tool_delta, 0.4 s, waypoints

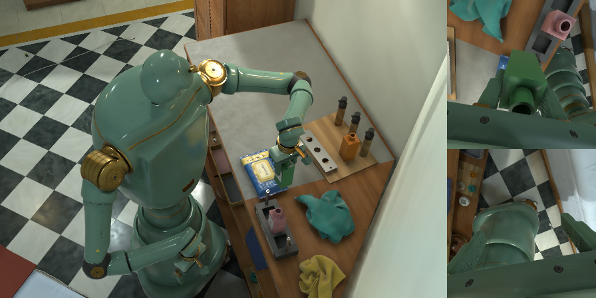R -138 1659 737, 0 100 0, -63 0 -77, 110. L 184 1374 967, 0 100 0, -89 0 -46, 46. Base. Camera 2423, -1 79 61, 100 2 0

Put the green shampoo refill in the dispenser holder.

R500500500500500500500 L524556525499500519490 B500500500
